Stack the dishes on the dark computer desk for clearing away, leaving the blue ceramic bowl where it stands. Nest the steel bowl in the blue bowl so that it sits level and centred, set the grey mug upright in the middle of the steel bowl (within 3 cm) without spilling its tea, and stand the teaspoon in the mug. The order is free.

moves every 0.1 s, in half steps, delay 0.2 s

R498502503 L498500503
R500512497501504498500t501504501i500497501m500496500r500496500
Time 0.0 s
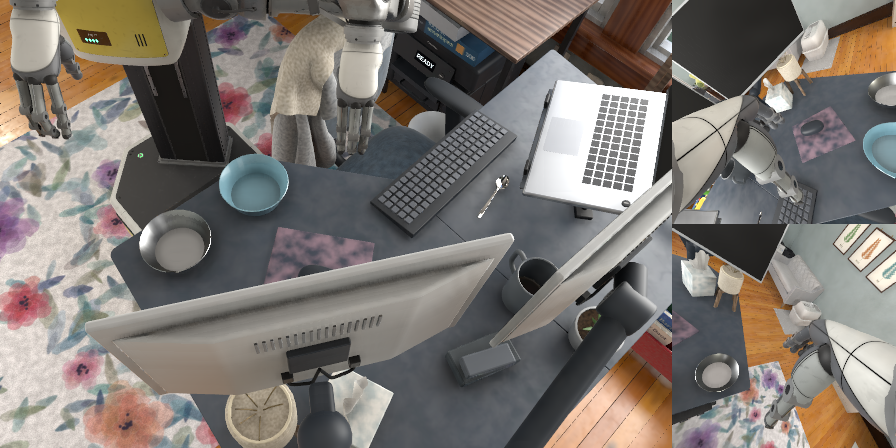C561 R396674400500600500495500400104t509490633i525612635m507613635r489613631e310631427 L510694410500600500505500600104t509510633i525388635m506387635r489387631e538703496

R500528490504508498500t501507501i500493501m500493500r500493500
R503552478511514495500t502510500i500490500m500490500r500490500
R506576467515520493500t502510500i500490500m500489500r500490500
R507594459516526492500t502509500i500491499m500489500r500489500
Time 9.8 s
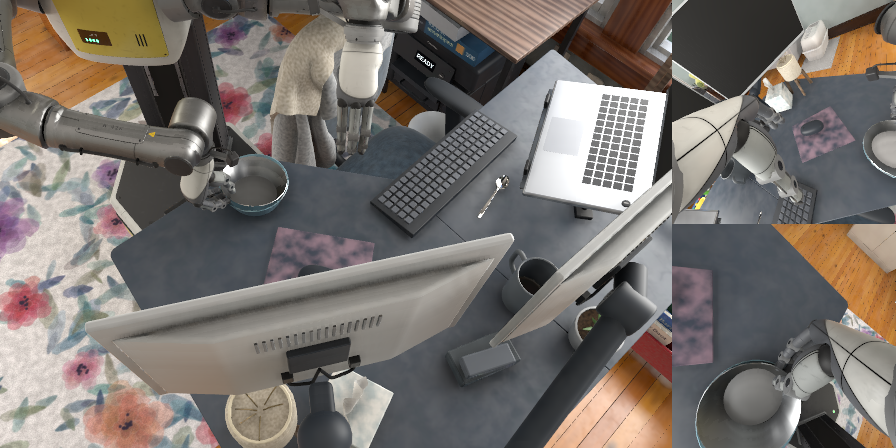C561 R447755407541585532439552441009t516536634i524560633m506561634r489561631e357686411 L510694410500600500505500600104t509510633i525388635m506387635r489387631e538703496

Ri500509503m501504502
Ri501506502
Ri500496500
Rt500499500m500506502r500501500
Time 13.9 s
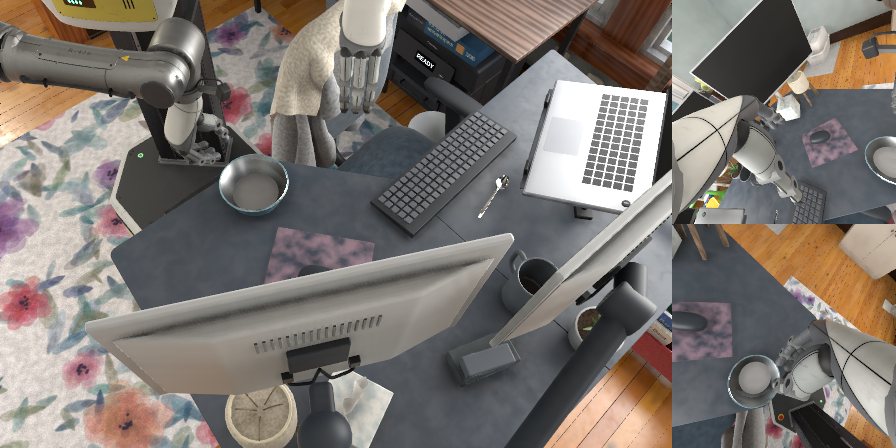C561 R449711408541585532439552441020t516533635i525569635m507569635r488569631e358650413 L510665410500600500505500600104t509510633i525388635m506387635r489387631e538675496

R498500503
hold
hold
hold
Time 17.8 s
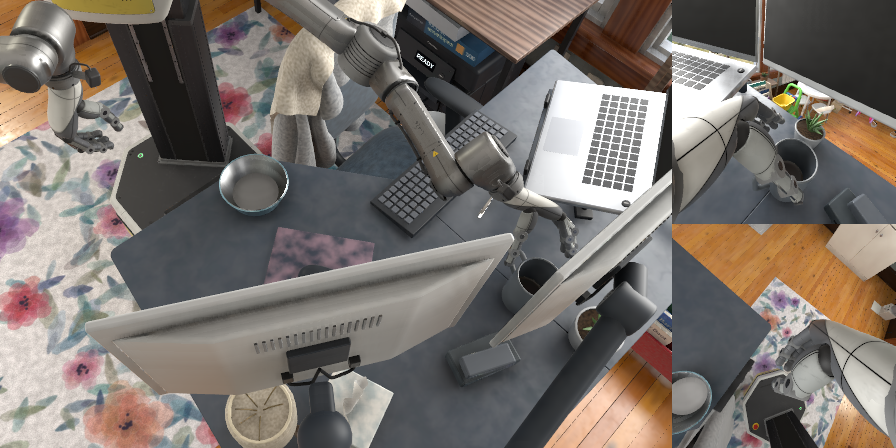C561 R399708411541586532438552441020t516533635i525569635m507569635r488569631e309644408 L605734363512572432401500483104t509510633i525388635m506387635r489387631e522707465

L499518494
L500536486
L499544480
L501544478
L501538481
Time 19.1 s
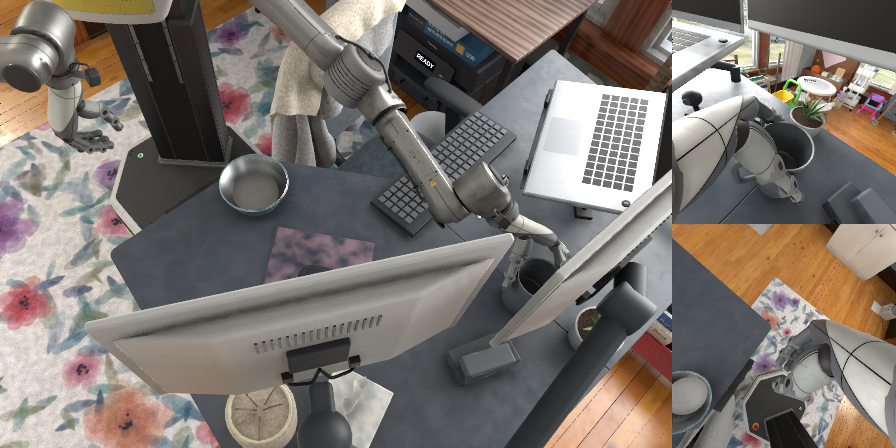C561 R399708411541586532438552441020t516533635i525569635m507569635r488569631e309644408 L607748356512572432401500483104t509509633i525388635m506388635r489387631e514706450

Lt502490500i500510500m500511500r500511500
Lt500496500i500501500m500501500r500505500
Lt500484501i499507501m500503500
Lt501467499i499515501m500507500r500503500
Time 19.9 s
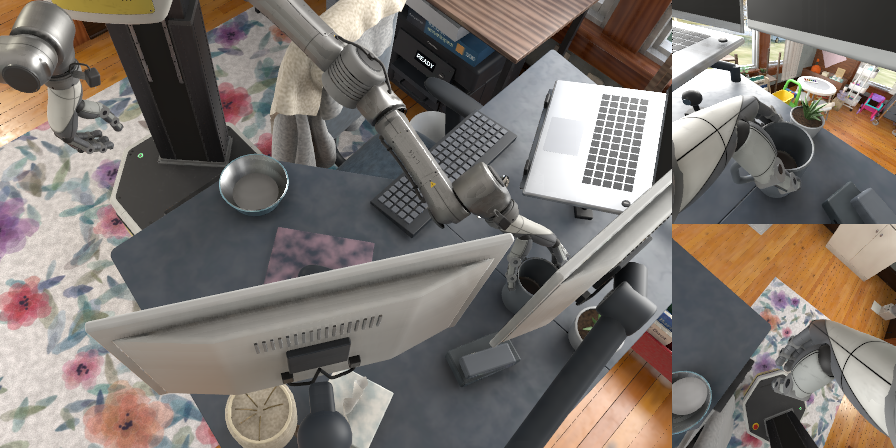C561 R399708411541585532438552441020t516533635i525569635m507569635r488569631e309644408 L606748355512572432401500483081t511496634i525400636m506398635r489400631e514707450

L497474505t502457494
L495466507t502456494r500507500
L494468508t502456494
L495478507t502456494
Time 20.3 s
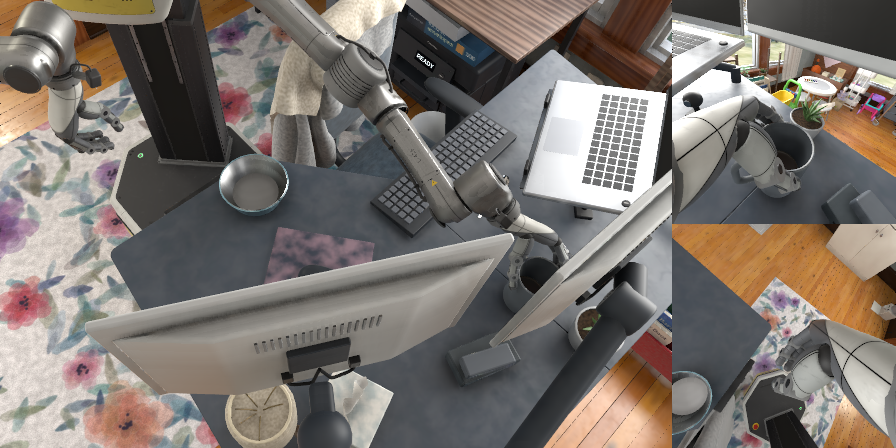C561 R399708410541586532438552441020t516533635i525569635m507569635r488569631e309644408 L607746355512572432401500483080t511497634i525401635m507399635r489401631e515706451

Lt502456494
Lt502456494
Lt502456494
L495494504500502500500t502456494
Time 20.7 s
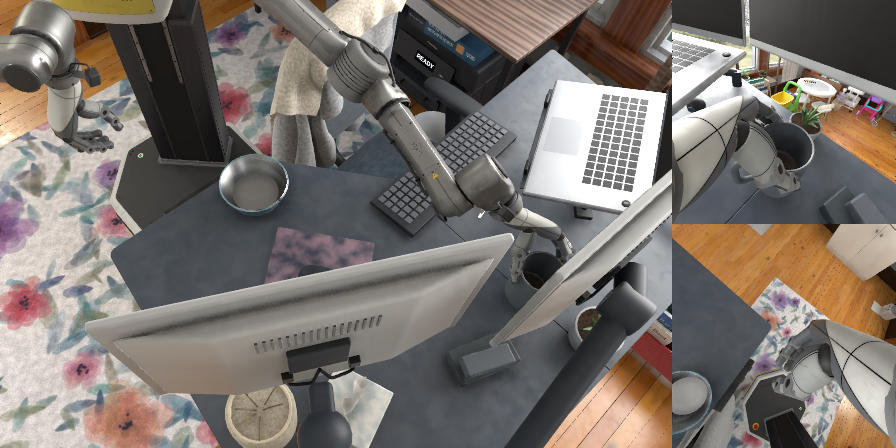C561 R399708411541586532438552441020t516533635i525569635m507569635r488569631e309644408 L607742356512572432401500483080t511497634i525401635m507399635r488401631e516706453

L482490502500506500500t502456494
L464486499498514499500t502456494
L446482496498522499500t502457494
L431478493500528500500t502457494e521506549
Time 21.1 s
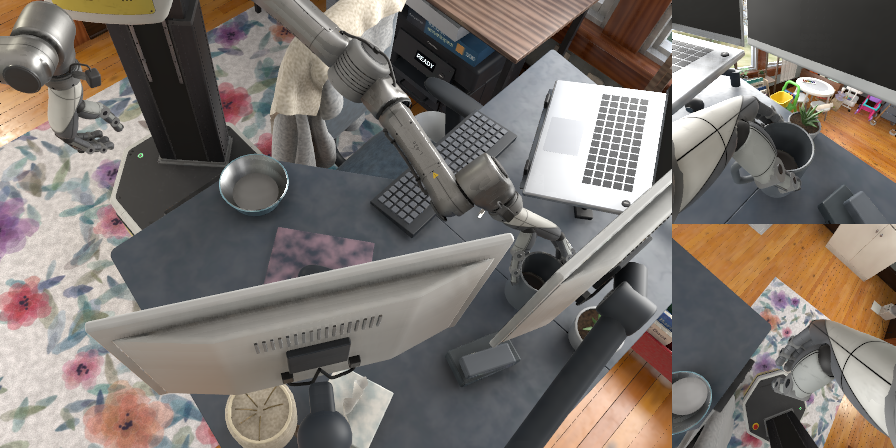C561 R399708410541586532438552441020t516533635i525569635m507569635r488569631e309644408 L606742356511572432401500484080t511497634i525401635m507399635r488401631e517707455

L423476492500532500500t502457494e521500549
L419476489500534500500t502456494e519496543
L417476490500534500500t502456494e518492537
L417480490500534500500t502456494r501507500e517488532
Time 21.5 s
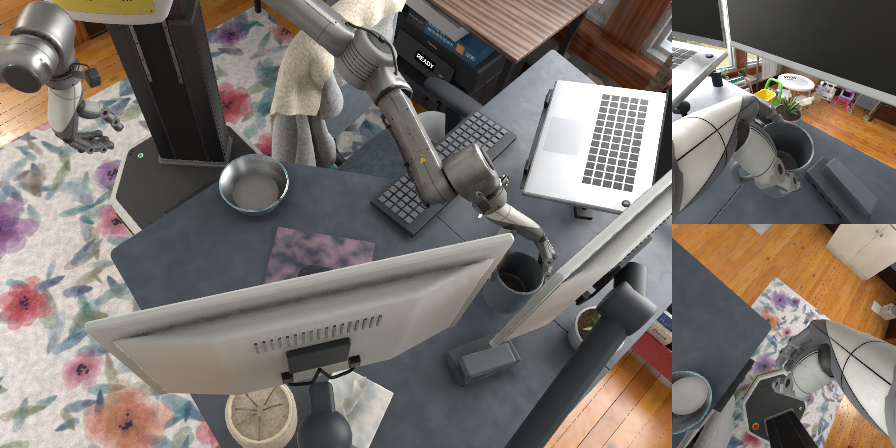C561 R399708411541585532438552441020t516533635i525569635m507569635r488569631e309644408 L591738354498572431400501504080t511497634i525401635m507399635r488401631e521710467

L415480491497534500500t501456494e516484529
L414480493499534502500t501456494
L415482496500534500500t501456494
L414482497500534500500t501456494
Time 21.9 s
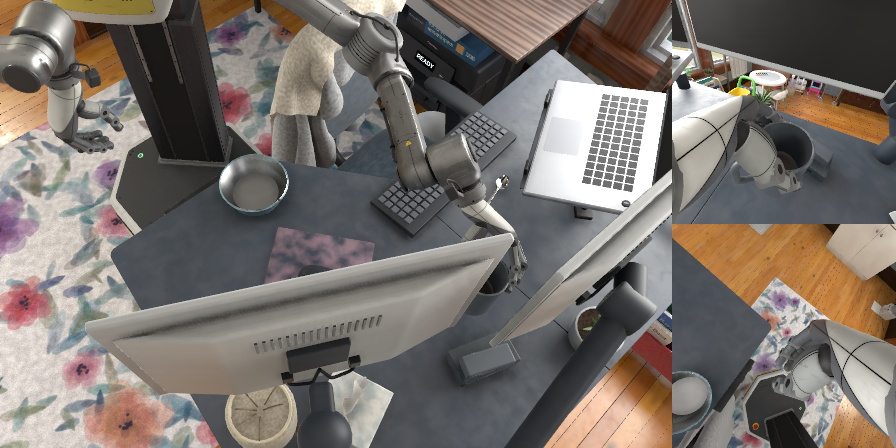C561 R399708410541585532438552441020t516533635i525569635m507569635r488569631e309644408 L575734351484572433403501525080t511497634i525401635m507399635r489401631e524708476

L414486500500534500500t501456494
L414486503498534499500t501456494
L414488507497534500500t501456494e517470517
L415488513500534500500t501457494
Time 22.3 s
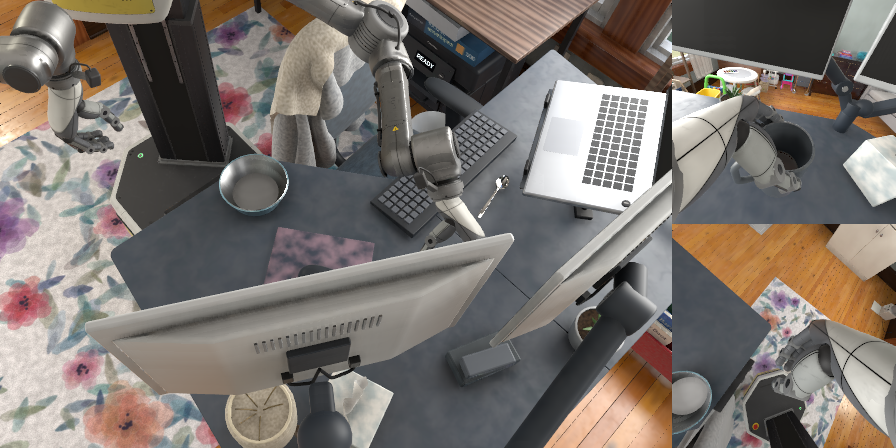C561 R399708411541585532438552441020t516533635i525569635m507569635r488569631e309644408 L554731350466572439414502551080t511497634i525401635m507399635r489401631e527705481

L416490519500534500500t501457494
L418492522500534500500t501457494
L421492528500534500500t501456494
L424494532500534500500t501456494
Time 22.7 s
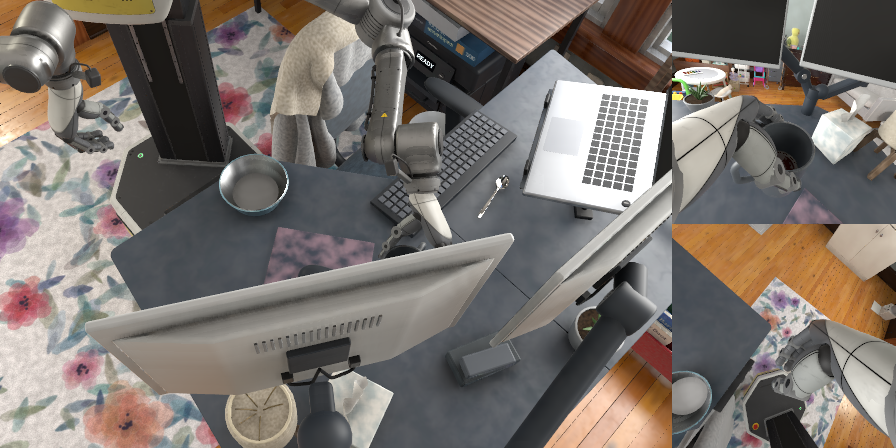C561 R399708411541586532438552441020t516533635i525569635m507569635r488569631e309644408 L535729353453572449429503570080t511497634i525401635m507399635r489401631e530700486

L423496536499534502500t501456494
L425496540499534502500t501456494
L427496544500534500500t501456494
L429496548500532500500t501457494
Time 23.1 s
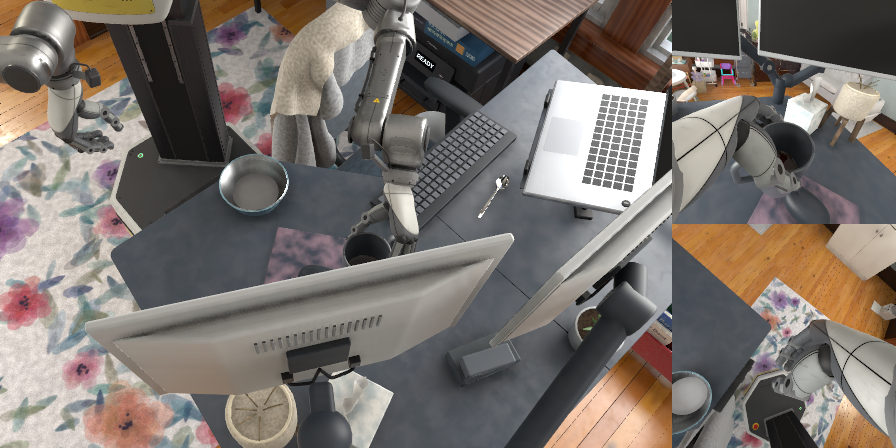C561 R399708410541585532438552441020t516533635i525569635m507569635r488569631e309644408 L518729360442572462448503586080t511497634i525401635m507399635r489401631e533693491

L431496549500532500500t501457494
L433498553498534499500t501457494
L435498554498534499500t501456494
L435498557500534500500t501456494
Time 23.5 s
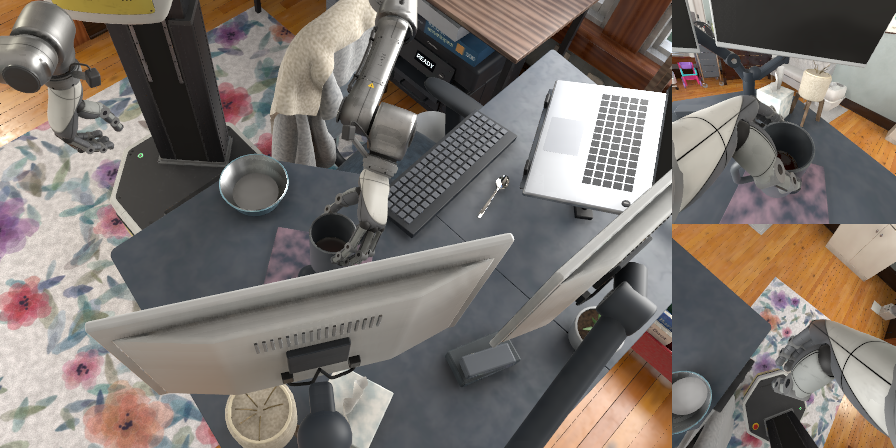C561 R399708411541585532438552441020t516533635i525569635m507569635r488569631e309644408 L502729370434572477470503595080t511497634i525402635m507399635r489401631e535686495

L437498558500534500500t501456494
L438498559500534500500t501457494
L440498560500534500500t501457494
L440498563500534500500t501457494
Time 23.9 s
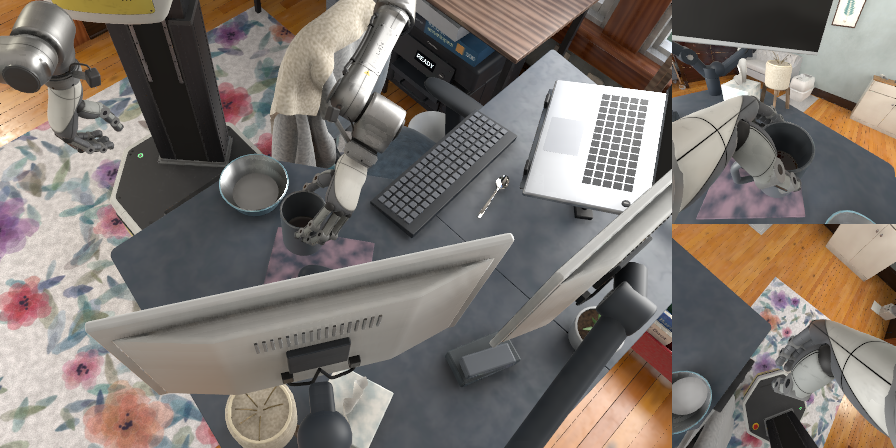C561 R399708411541585532438552441020t516533635i525569635m507569635r488569631e309644408 L490729381431572491492504600080t511497634i525402635m507399635r489401631e536686499

L442498564500532500500t501456494
L442498564500532500500t501457494
L444498565500534500500t501457494e497508500
L444498565500534500500t501457494e498504499
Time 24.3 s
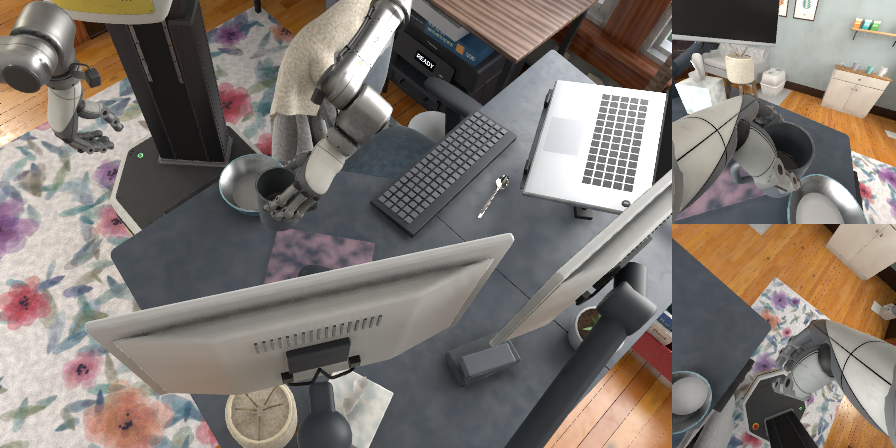C561 R399708411541585532438552441020t516533635i525569635m507569635r488569631e309644408 L476729397432573510519505598080t511497634i525402635m507399635r489401631e535688503

L446498565500532500500t501457494r500507501e498504499
L450498560500530500500t501457494e500504500
L461498548500524500500t501457494e499504494
L473498535500516500500t501456494r500506500e499502494
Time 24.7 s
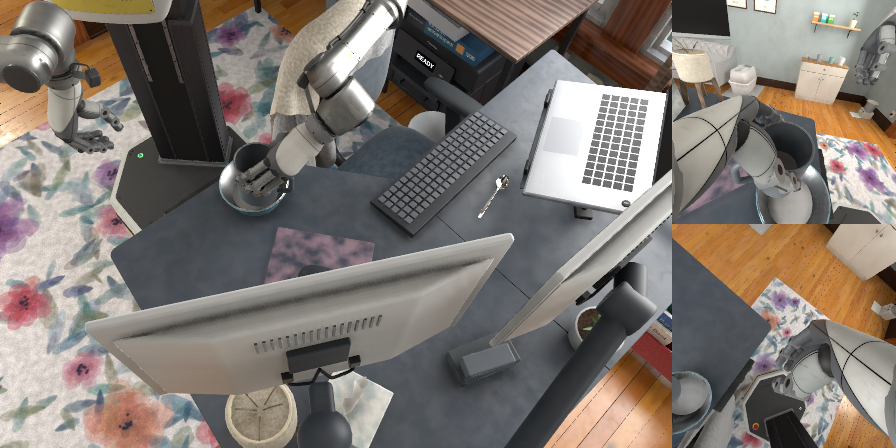C561 R399708411541585532438552441020t516533635i525569635m507569635r488569631e309644408 L464729412437573526542505590080t511497634i525402635m507399635r489401631e535689505

L486498517502508501500t501456494e499504494
L495498507502504501500t501456494e500500493
Lt501457494e502496494
Lt501457494
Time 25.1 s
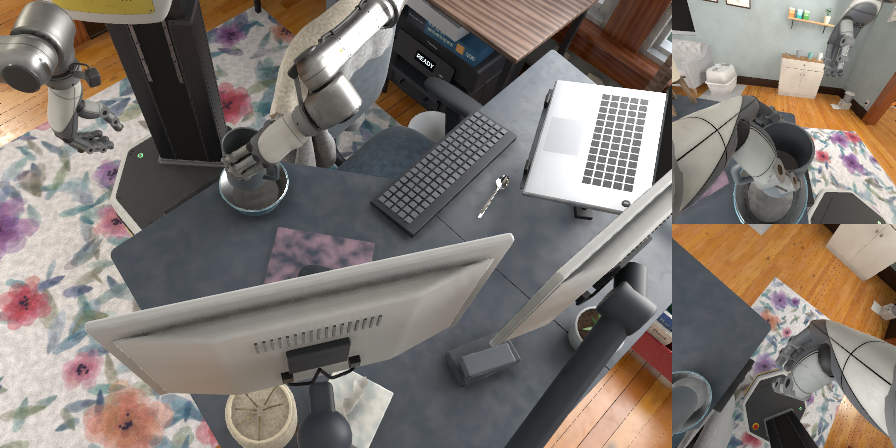C561 R399708411541586532438552441020t516533635i525569635m507569635r488569631e309644408 L458729420441573534554504584080t511497634i525402635m507399635r489401632e535690505

L499502502t501457494
L499514502502500501500t501456494
L500530500504500505500t501457494
L501540498505500506500t501457494
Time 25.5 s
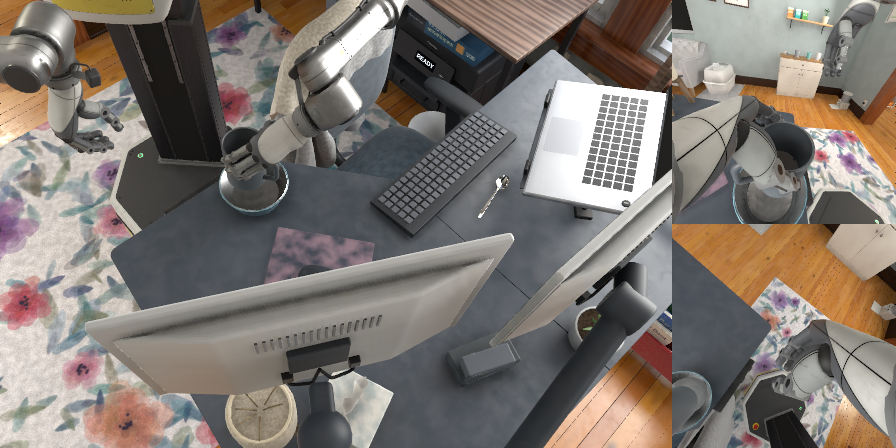C561 R399708410541586532438552441020t516533635i525569635m507569635r488569631e309644408 L458729420441573535554504584080t511497634i525402635m507399635r489401632e535690504

L503542500505500503500t501457494
L502538501t501457494
L499532502t501457494
L498524503t501457494
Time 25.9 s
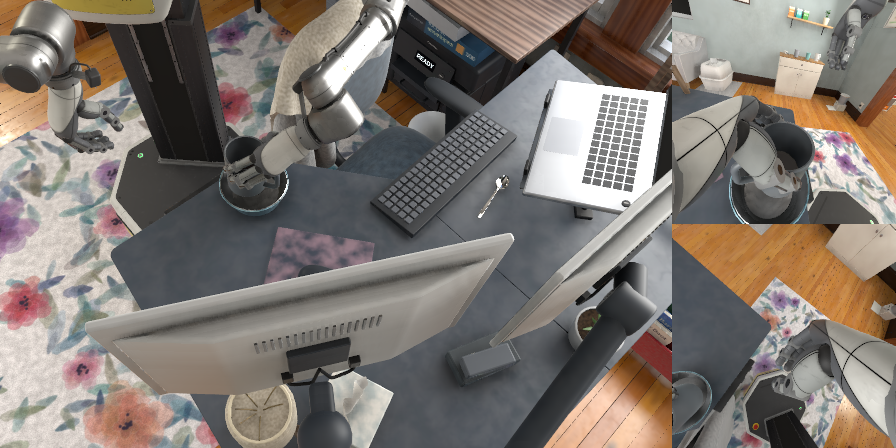C561 R399708410541586532438552441020t516533635i525569635m507569635r488569631e309644408 L459738419438569537554503584080t511497634i525402635m507399635r489401632e533696504

L498518503t501457494
L499514502t501457494
L500512500500500500500t501457494
Lt501457494
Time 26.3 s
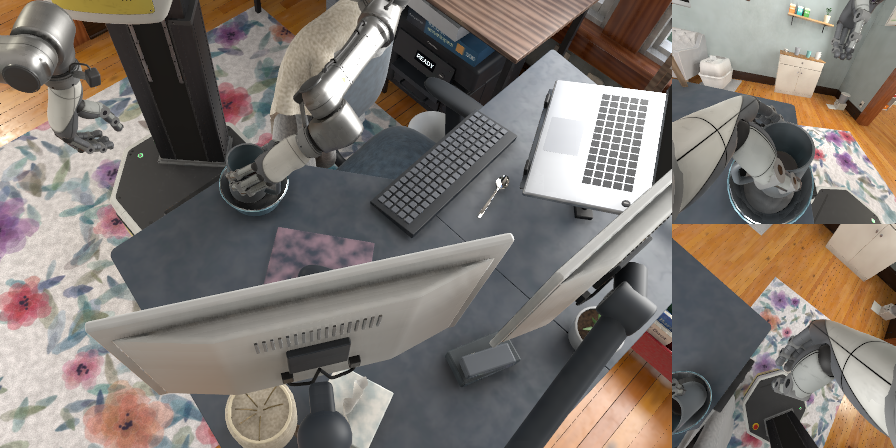C561 R399708411541586532438552441020t516533635i525569635m507569635r488569631e309644408 L459744420438569538554503584080t511497634i525402635m507399635r489401632e532700504

Lt501456494m500513499
Lt501456494
Lt501457494
L499504502t500467497i498517500m500510499r500505500
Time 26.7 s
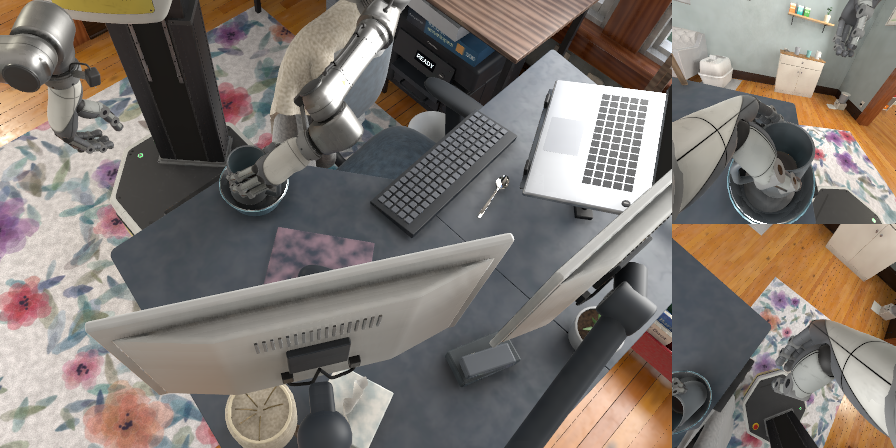C561 R399708411541586532438552441020t516533635i525569635m507569635r488569631e309644408 L459745420438569538554503584080t511497634i525402635m507400635r489401631e531701503

Lt500489500i499506500m500503500r500502500
Lt500501500i500499500m500499500r500499500
L499502502
Li500499500m500499500r500499500
